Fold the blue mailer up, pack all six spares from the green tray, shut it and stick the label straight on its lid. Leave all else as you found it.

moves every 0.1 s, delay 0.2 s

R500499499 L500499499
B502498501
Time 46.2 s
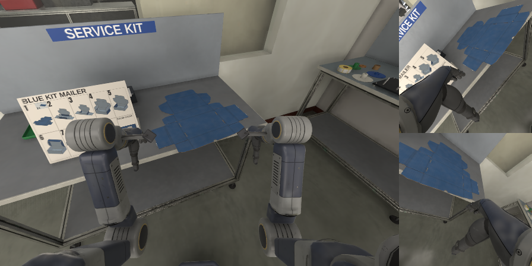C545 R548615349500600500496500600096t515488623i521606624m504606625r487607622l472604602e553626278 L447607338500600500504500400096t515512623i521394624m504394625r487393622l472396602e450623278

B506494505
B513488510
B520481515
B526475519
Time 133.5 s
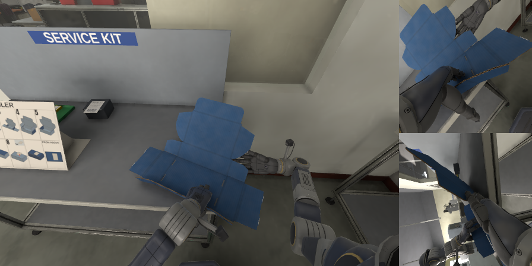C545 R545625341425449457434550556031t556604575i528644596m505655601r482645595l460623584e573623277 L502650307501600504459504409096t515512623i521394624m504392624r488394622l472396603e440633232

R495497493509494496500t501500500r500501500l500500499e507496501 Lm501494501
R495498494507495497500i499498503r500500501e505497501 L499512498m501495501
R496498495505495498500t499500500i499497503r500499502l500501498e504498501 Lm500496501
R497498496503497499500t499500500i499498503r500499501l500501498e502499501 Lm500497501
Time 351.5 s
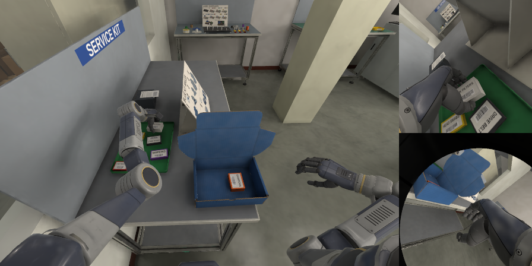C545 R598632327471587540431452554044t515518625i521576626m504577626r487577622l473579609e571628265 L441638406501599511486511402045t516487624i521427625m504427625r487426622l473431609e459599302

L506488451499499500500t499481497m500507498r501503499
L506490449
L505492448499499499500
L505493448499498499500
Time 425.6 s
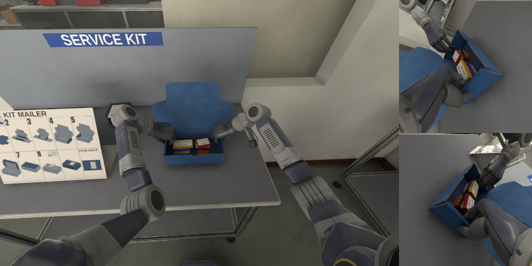C545 R523637377498594533400500495004t515535624i520553625m503554626r487554622l473551609e577606296 L461637375498594533400500496004t515463624i520445625m504444625r488444621l472450608e460610293

hold
R500499499
hold
hold
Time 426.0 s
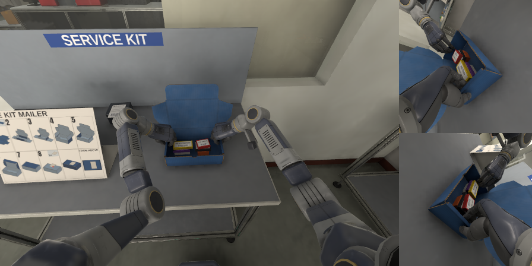C545 R523638378498594534400500495004t515535624i520553625m503554626r487554622l473551609e577606296 L462639375498594534400500496004t515463624i520445625m504444625r488444621l472450608e460611293

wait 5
R500500499t502523492i499483492m501497499r500497499
R500501499t500507498i500495498m500499499r500499500 Lt503471486i500517492l501500500
Rt500499500i499501500m500501500r500501500l500501500
R500500498t500498500i499503500m500503500r500503500l500503500
R501493496t500497500i499503500m500504500r500504500l500504500 Li499516493
R501485494500501500500t500497500i500505500m500505500r500506500l500506500
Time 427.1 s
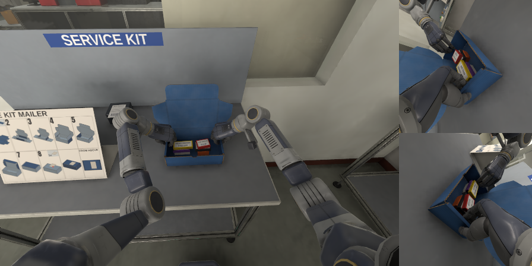C545 R523638378498594534400500495007t515532625i521554625m503555626r487554622l473551609e577606296 L462639375498594534400500495004t515463624i521445625m504444625r488444621l472450608e460611293

R501477493500502500500t500494500i500509500m500510500r500509500l499513500
R501473492499503501500t500499500i500505500m500505500r500505500l500507500 Li497515494r500504498
R502472493497506502500t500498500i500506500m501505499r500506500l500510500
R503472496495509503500l500506500
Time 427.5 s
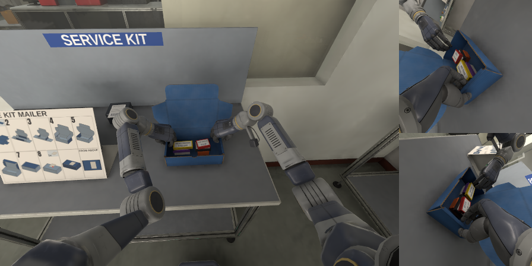C545 R523631376499594534400500497020t515528625i521562625m503563626r487563622l473562609e578606296 L462638375498594534400500495004t515463624i523445625m504444625r488444621l472450608e460611293

R504473499494511505500i501504500m500503500r500503500 Li499517492
R504475502493513505500t500498500i501503500m500503500r500502500l500503500
R504477503492515505500i500502500
R505477503492515506500t500498500i500502500m500502500r500502500l500502500
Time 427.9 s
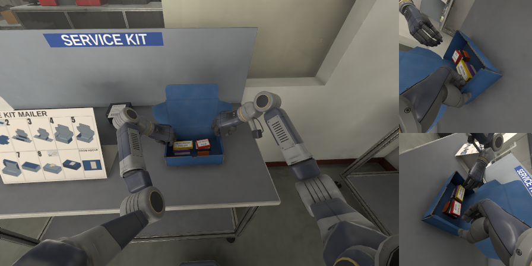C545 R525619374497596527401494512024t515527625i521566625m504566625r487567622l473569609e580603297 L462639375498594534400500496004t515463624i520445625m504444625r487444621l472450608e460611293

R505476503492515506500e504489506
R505476503492515506500t500498500i500502500m500502500r500502500l499502500
R506476504492515505500m500501500
R506476504492515505500t500498500i500502500m500502500r500502500l500502500
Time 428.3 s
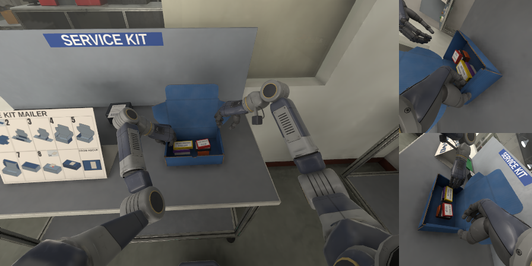C545 R527609376494599515407489535029t515525625i521569625m504569625r487569622l473571609e581599300 L462639375498594534400500496004t515463624i520445625m504444625r487444621l472450608e460611293

R505477504493515506500m500501500
R504477506493515506500t500498500i500502500m500502500r500502500l500502500
R503477509492515505500
R501477510492515505500t500498500i500502500m500502500r500502500l500502500
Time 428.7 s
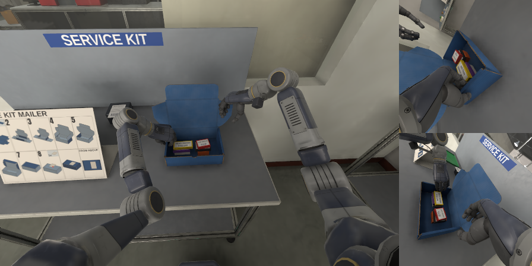C545 R529599378487599506419486557032t515523625i521571625m504571625r487571622l473573609e582595303 L462639375498594534400500496004t515463624i520445625m504444625r487444621l472450608e460611293

R499477511492515506500t500498500
R499477512493515506500t500497500i500502500m500502500r500502500l500502500
R500476513493515505500l500502500
R500476512492515505500t500498500i500502500m500502500r500502500l500503500
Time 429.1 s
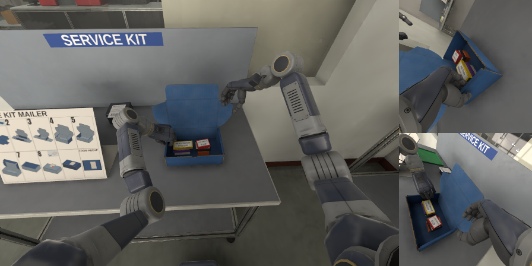C545 R529589382479598497436488576037t515521625i521573625m504573625r487573622l473575609e580588307 L462639375498594534400500495004t515463624i520445625m504444625r487444621l472450608e460611293

R500476512492515505500l500502500
R499477512493515506500t500498500i500502500m500502500r500502500l500502500
R496480513493515506500e494479508
R493484516493516505500
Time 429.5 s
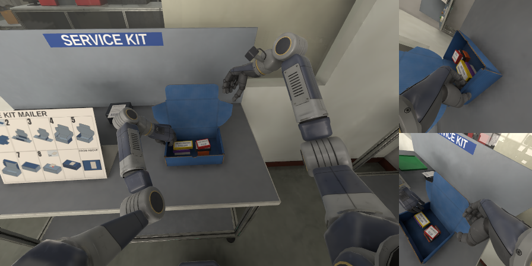C545 R529578388469595491456494590041t515519625i521575625m504575625r487575622l473578609e578580312 L462639375498594534400500495004t515463624i520445625m504444625r487444621l472450608e460611293

R489489518493516505500
R486494519492515505500
R483499519493513505500
R481504517495512505500t501502500m500499500r501499500l500498500
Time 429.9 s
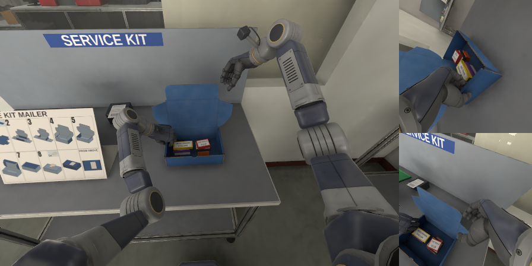C545 R525572396459590489479503598043t514518625i521576625m504576626r487576622l473579609e574571315 L462639375498594534400500495004t515463624i520445625m504444625r487444621l472450608e460611293

R482509512496510503500i500498500
R484513507497507502500t500503500i500496500m500497500r500497500l500497500
R487516501499504501500t500506499
R489517497t500503500i500497500m500497500r500497500l500497500
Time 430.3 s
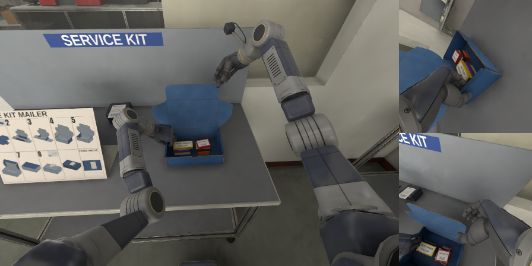C545 R516575403452587488494510599041t515519625i521575625m504575625r488575622l473577609e566567318 L462639375498594534400500495004t515463624i520445625m504444625r487444621l472450608e460611292

R491514496500500500500t500507499i500497499m500498499
R494511496t500499500i500499500m500499500
R497506497
hold
